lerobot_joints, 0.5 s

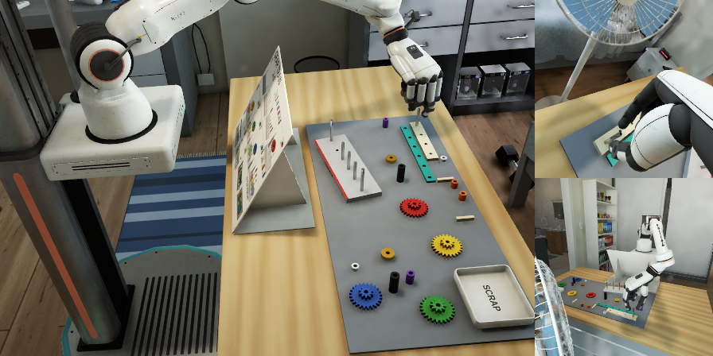R joints -23 67 50 -65 75 80, 825 170 75, 2 -4 -100, 53 -85 4, 11, tips 21 44 177, 22 90 179, 9 62 106, -14 57 94, -30 55 84. Torso joints 586. Base. Camera 427 -1044 842, -2 78 -63, 100 -3 -7
{"j1.pos": -22.7, "j2.pos": 67.4, "j3.pos": 49.5, "j4.pos": -65.5, "j5.pos": 75.2, "j6.pos": 80.1, "grip.pos": 8, "thumb_x.pos": 21.3, "thumb_y.pos": 43.7, "thumb_z.pos": 176.6, "index_x.pos": 21.7, "index_y.pos": 89.9, "index_z.pos": 178.6, "middle_x.pos": 9.2, "middle_y.pos": 62.1, "middle_z.pos": 105.6, "ring_x.pos": -14.4, "ring_y.pos": 57.4, "ring_z.pos": 93.9, "little_x.pos": -30.2, "little_y.pos": 55.4, "little_z.pos": 84.4, "t1.pos": 586.3, "forward.pos": 0.0, "left.pos": 0.0, "turn_left.pos": 0.0}

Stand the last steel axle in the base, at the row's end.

{"j1.pos": -22.7, "j2.pos": 69.0, "j3.pos": 49.3, "j4.pos": -65.6, "j5.pos": 73.8, "j6.pos": 81.9, "grip.pos": 0, "thumb_x.pos": 21.4, "thumb_y.pos": 50.4, "thumb_z.pos": 176.6, "index_x.pos": 23.1, "index_y.pos": 79.6, "index_z.pos": 178.7, "middle_x.pos": 9.1, "middle_y.pos": 62.3, "middle_z.pos": 105.7, "ring_x.pos": -14.4, "ring_y.pos": 57.4, "ring_z.pos": 93.5, "little_x.pos": -29.7, "little_y.pos": 55.3, "little_z.pos": 84.0, "t1.pos": 586.4, "forward.pos": 0.1, "left.pos": -0.1, "turn_left.pos": 0.0}
